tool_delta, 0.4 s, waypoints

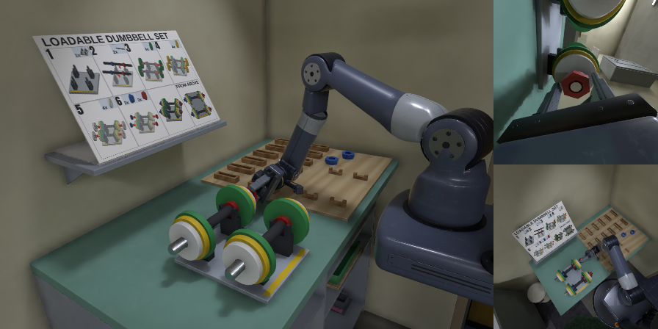R -8 432 851, -57 0 -82, 38 -88 -27, 61. Base. Camera 517, -1 37 93, 100 3 0

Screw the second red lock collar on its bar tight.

R499499499500500404500 B500500500
